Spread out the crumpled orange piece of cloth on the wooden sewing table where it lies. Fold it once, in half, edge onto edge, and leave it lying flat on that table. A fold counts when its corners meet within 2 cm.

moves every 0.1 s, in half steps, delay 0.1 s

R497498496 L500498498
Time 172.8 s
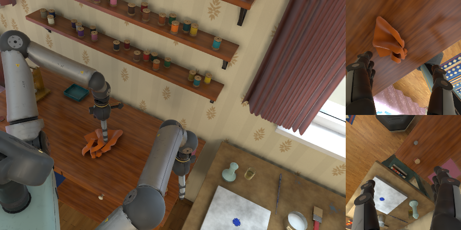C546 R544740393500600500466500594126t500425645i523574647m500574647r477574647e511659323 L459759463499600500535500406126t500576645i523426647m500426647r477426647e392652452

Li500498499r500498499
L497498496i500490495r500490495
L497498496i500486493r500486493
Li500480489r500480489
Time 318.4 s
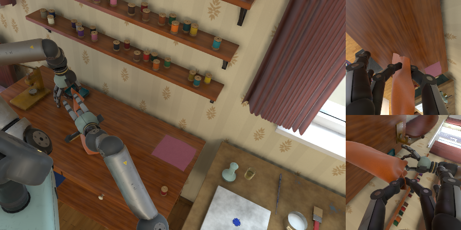C546 R447715440458541581446417514000t500494645i523578645m500506649r477578645e522720334 L423738487519598507583480552000t500509646i523422645m500491648r477423645e356657427

hold
hold
hold
hold
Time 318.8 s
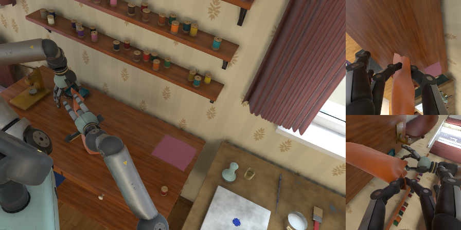C546 R447715440458541581446417514000t500494645i523578645m500506649r477578645e522720334 L423738487519598507583480552000t500509646i523422645m500491648r477423645e356657427

hold
hold
hold
hold
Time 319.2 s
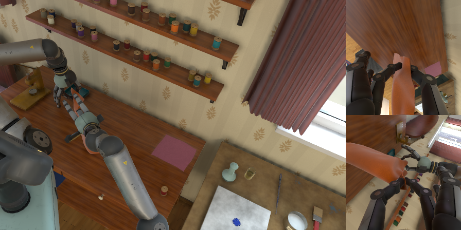C546 R447715440458541581446417514000t500494645i523578645m500506649r477578645e522720334 L423738487519598507583480552000t500509646i523422645m500491648r477423645e356657427

hold
hold
hold
hold
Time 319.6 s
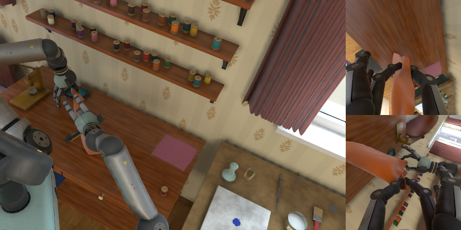C546 R447715440458541581446417514000t500494645i523578645m500506649r477578645e522720334 L423738487519598507583480552000t500509646i523422645m500491648r477423645e356657427

hold
hold
hold
hold
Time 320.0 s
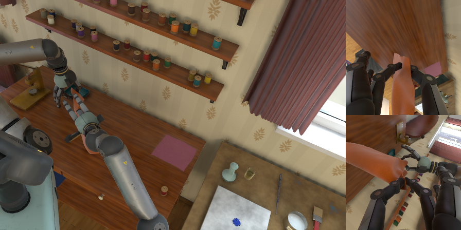C546 R447715440458541581446417514000t500494645i523578645m500506649r477578645e522720334 L423738487519598507583480552000t500509646i523422645m500491648r477423645e356657427

hold
hold
hold
hold
hold
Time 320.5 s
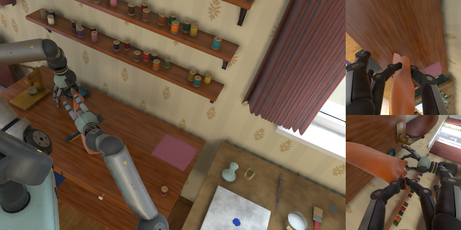C546 R447715440458541581446417514000t500494645i523578645m500506649r477578645e522720334 L423738487519598507583480552000t500509646i523422645m500491648r477423645e356657427

hold
R495498497497504507500 L498494500504502501500e497508505
R493500495495508515500 L498492502509506503500e495512505
R489502494494510521500 L497490505513508504500e491516508
R487502494493512528500 L497486509515510505500e490518510
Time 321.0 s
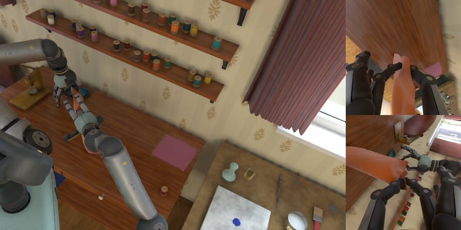C546 R446715440459540582453414518000t500494645i523578645m500506649r477578645e522721335 L422737488518598510585479549000t500509646i523422645m500491648r477423645e355658427

R487504494491514532500 L497484509517512507500e492518512
R487504494489514532500 L499484508517514507500e493512505
R487504494489516530500e496514501 L499484508517514507500e493512505
R486504492491516530500e502502498 L497484509517512507500e489518508
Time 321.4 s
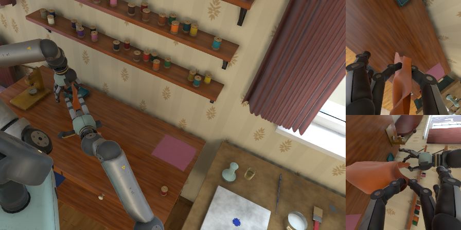C546 R443716440458536584477407528000t500494645i523578645m500506649r477578645e520728335 L422734491515597521590478538000t500509646i523422645m500491648r477423645e352661429

R486504492491514530500e500510498 L495484509519512507500e492512503
R485504495491514532500e492524501 L497486509519512507500
R485504495491514532500e483528507 L497486509517512507500
R487504494489512530500 L499486508517512507500
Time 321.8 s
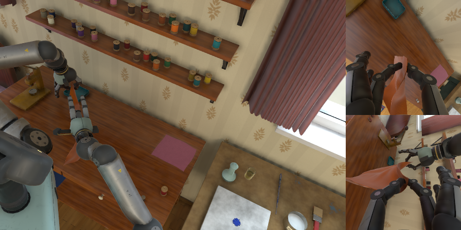C546 R440718439460532586503407536000t500494645i523578645m500506649r477578645e519731335 L422731494513593534594478526000t500509646i523422645m500491648r477423645e351663429

R489504494489512530500 L499486508517510507500
R487504494491514532500e496514499 L499484506516510507500
R487504496491514532500e500502498 L499486506516512507500
R489502496491512532500e494510501 L501488504515510505500e495510505
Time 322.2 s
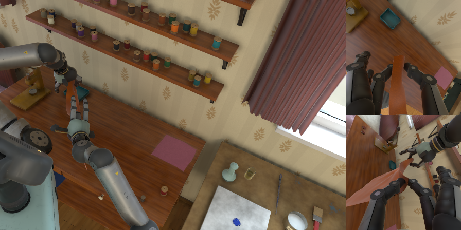C546 R438719438462529588529414541000t500494645i523578645m500506649r477578645e517736335 L422728496511589544597481515000t500509646i523422645m500491648r477423645e351662427

R489504496489512532500 L503488504513508506500e495518515
R487504496489512532500 L503488504512510508500e499516516
R487502498491510532500 L503490504512510508500
R489502496491510532500 L504490501512508508500
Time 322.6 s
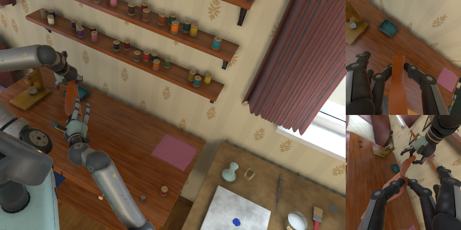C546 R436720438463526589553427544000t500494645i523578645m500506649r477578645e515740336 L422726498510585552599485505000t500509646i523422645m500491648r477423645e350665428

R489502496491512532500 L504488501512506508500
R489502496491512532500 L504488501512508508500
R489504498491510532500 L504490501512508508500
R489504498491510532500 L504490501512508508500
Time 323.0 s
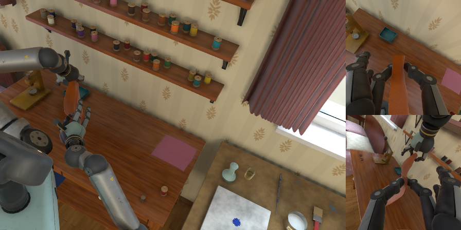C546 R433721438464523590573446543000t500494645i523578645m500506649r477578645e510747336 L423724499508581558600491498000t500509646i523422645m500491648r477423645e351663428

R489502498491512532500e478524502 L504490501512508508500
R487502496491512532500e488510502 L504490501512508508500
R489502496492508526500e498502500 L502490502509506506500
R495500497495506517500e502496502 L502492500507504505500
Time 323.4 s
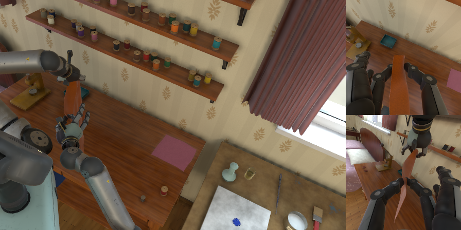C546 R431722438467521592586468539000t500494645i523578645m500506649r477578645e506753336 L425722501507576564600498492000t500509646i523422645m500491648r477423645e352662428

R497500496498504511500
L500498498
hold
hold
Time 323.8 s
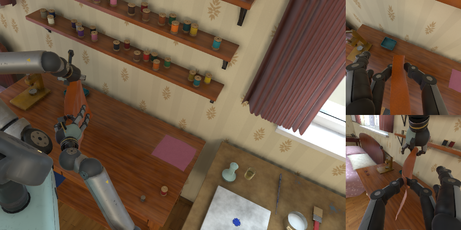C546 R431722438467521592589475537000t500494645i523578645m500506649r477578645e506753336 L425722501506575566600499491000t500509646i523422645m500491648r477423645e352661428

hold
hold
hold
hold
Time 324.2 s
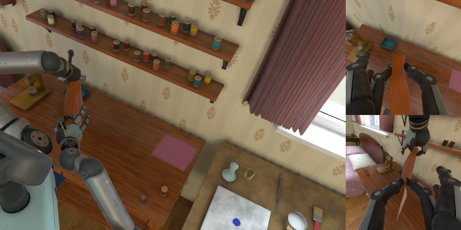C546 R431722438467521592589474537000t500494645i523578645m500506649r477578645e506753336 L425722501506575566600499491000t500509646i523422645m500491648r477423645e352661428

hold
hold
hold
hold
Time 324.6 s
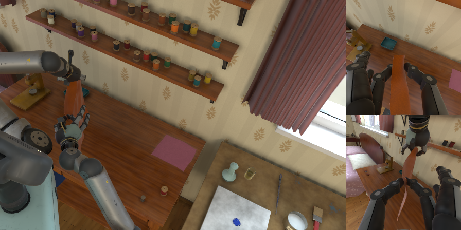C546 R431722438467521592589474537000t500494645i523578645m500506649r477578645e506753336 L425722501507575566600499491000t500509646i523422645m500491648r477423645e352661428

hold
hold
hold
hold
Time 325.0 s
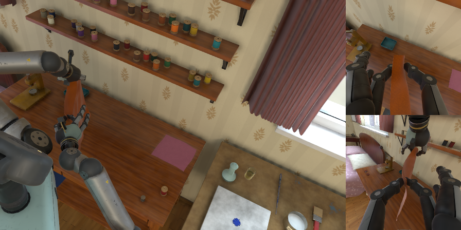C546 R431722438467521592589474537000t500494645i523578645m500506649r477578645e506753336 L425722501507575566600499491000t500509646i523422645m500491648r477423645e352661428

hold
hold
hold
hold
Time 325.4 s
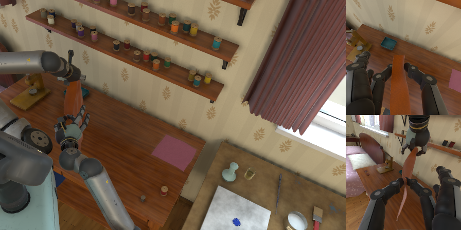C546 R431722438467521592589474537000t500494645i523578645m500506649r477578645e506753336 L425722501507575566600499491000t500509646i523422645m500491648r477423645e352661428

hold
hold
hold
hold
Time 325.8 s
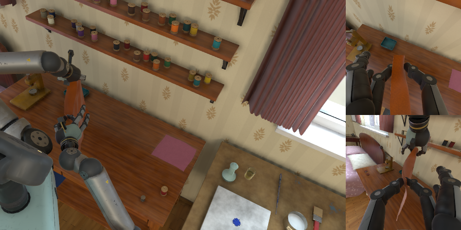C546 R431722438467521592589474537000t500494645i523578645m500506649r477578645e506753336 L425722501507575566600499491000t500509646i523422645m500491648r477423645e352661428

hold
R506508497500500498500 L504510499498502500500
R512520498499502496500 L513524502496502501500
R520532500499504494500 L521540504492502501500
R527542501499504492500e516512475 L528550507490502502500
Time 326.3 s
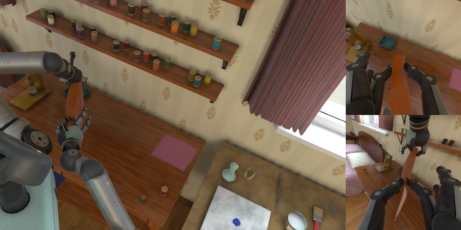C546 R433725438469522592589473537000t500494645i523578645m500506649r477578645e507754335 L427726502507576564599500490000t500509646i523422645m500491648r477423645e353662431

R531548501499506492500e517512471 L530556509488502502500
R533548500499508492500e515514471 L530556507488502502500
R533550500497508492500e512514474 L529558505488502502500
R535554500493510495500e508512476 L531558505488502502500
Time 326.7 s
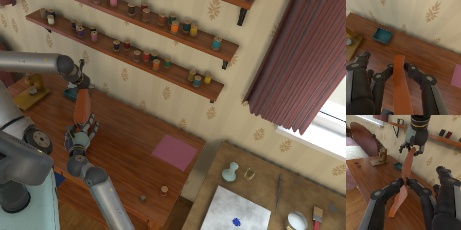C546 R440736439474525593589468533000t500494645i523578645m500506649r477578645e511757328 L434739504506582557599500488000t500509646i523422645m500491648r477423645e360664441

R539558501491512495500 L535560504488502500500e541514548
R541558503489514496500 L539558503490500500500e550500540
R549558502487514498500 L545556502492500501500e555506545
R555554502487512498500 L551552503492500501500
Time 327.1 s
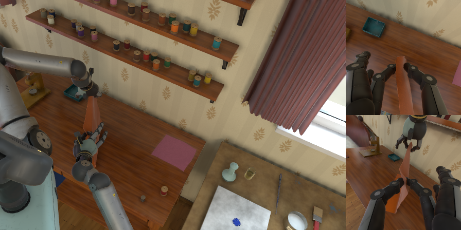C546 R449749440484533593591468527000t500494645i523578645m500506649r477578645e512759323 L442752505506587549599501488000t500509646i523422645m500491648r477423645e369666451

R562552503489508498500 L560550504494500499500
R566550505490508500500e514502475 L563550503494500499500
R568548504490508500500e514498477 L565548503496500501500
R566548505489506498500e513498481 L566546505496500501500
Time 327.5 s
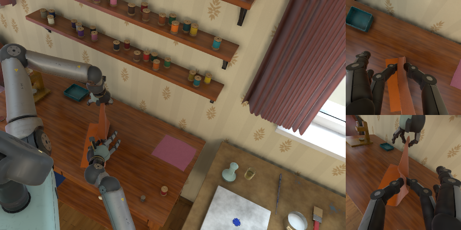C546 R464761441491540591592469523000t500494645i523578645m500506649r477578645e515761318 L456764506505590544599500488000t500509646i523422645m500491648r477423645e382673463

R562544503492506499500e511500484 L562544503496500499500
R555540502492506499500e510498486 L555540502496500499500
R553538503492506499500e508496490 L553536501e571488512
R560540504492506499500 L559540500498502500500e586468503
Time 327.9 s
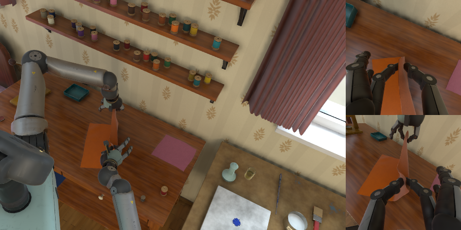C546 R477772443495547588593470521000t500494645i523578645m500506649r477578645e517761314 L469774507505591541599500488000t500509646i523422645m500491648r477423645e395684472

R563544503492506499500 L565544501496502501500e592478502
R566546505492506499500 L567548502494502499500
R568548506490506500500 L568548504494502499500
R568548506490508500500 L567548502496502499500
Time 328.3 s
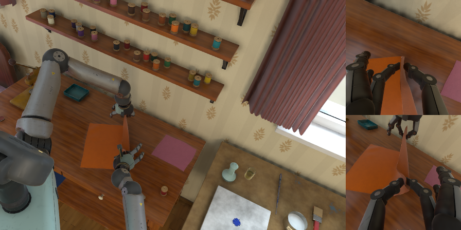C546 R492782444499552585594471519000t500494645i523578645m500506649r477578645e519760311 L483784509504592538599501488000t500509646i523422645m500491648r477423645e415679472

R568548504489508498500e505490503 L569548502496502499500
R568548504492506499500e505488505 L567546500496500499500
R566546505492506499500e503492508 L563544501
R560542504492508499500e500494512 L559544500504502497500
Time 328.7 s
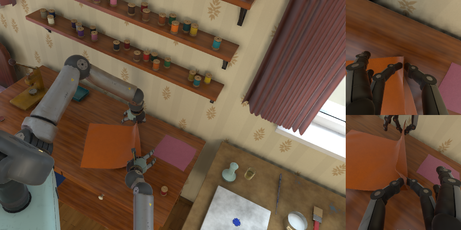C546 R508794446503559581595473516000t500494645i523578645m500506649r477578645e520759311 L498795510503594535599501488000t500509646i523422645m500491648r477423645e435682471

R553536503492508499500 L553540501510502498500
R547532502494510499500 L547534500520500497500
R539526503494510499500 L540530497526500496500
R529520501496508501500 L530524495524500496500e571508463
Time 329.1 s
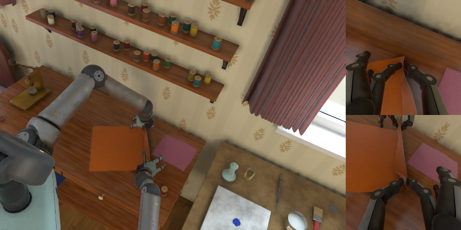C546 R519802447508563577596473512000t500494645i523578645m500506649r477578645e520758313 L510804511505589544599501488000t500509646i523422645m500491648r477423645e451688467

R520512499498506500500 L519514495520500497500e577490450
Le545492468
R502498500 L502502498
hold
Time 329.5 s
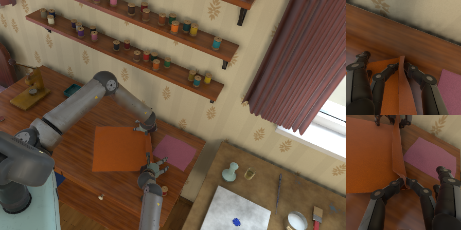C546 R523805446511564576596474509000t500494645i523578645m500506649r477578645e519758315 L514807510506584554599501488000t500509646i523422645m500491648r477420643e464688459

R498498500
hold
hold
hold
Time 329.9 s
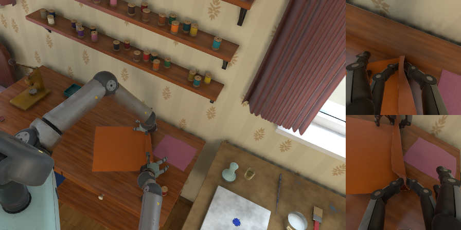C546 R523805447511564576596473509000t500494645i523578645m500506649r477578645e519758315 L514807511506584554599501488000t500509646i523422645m500491648r477420643e464688459

R500500500 Lr500503502
hold
R500498498
hold
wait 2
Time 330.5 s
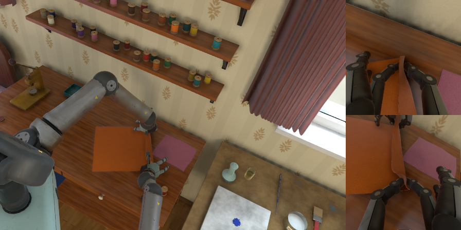C546 R523805447511564576596473509000t500494645i523578645m500506649r477578645e519758315 L514807511506584554599501488000t500509646i523422645m500491648r477419644e464688459

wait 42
R491486495502500500500 L488490500494500499500e478498514
R483472495 L480474501487498498500e454492528
R474456492504498499500 L472456503482496499500e437484533
R466446490506498499500 L466442502476496500500e436476528
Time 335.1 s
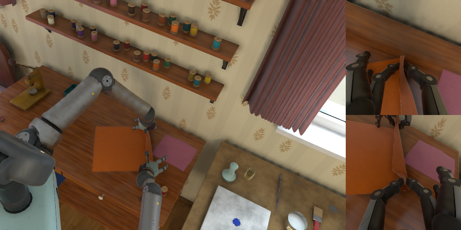C546 R521801447511564577596473509000t500494645i523578645m500506649r477578645e519758315 L511804511505587549599500489000t500509646i523422645m500491648r477422645e459687462

R461444488506498499500 L462440501474494501500e441474521
R461444488506498501500 L459442499476494502500
R454450490506498501500e504498497 L453450498480496501500
R445460489506498499500 L447458497486498500500
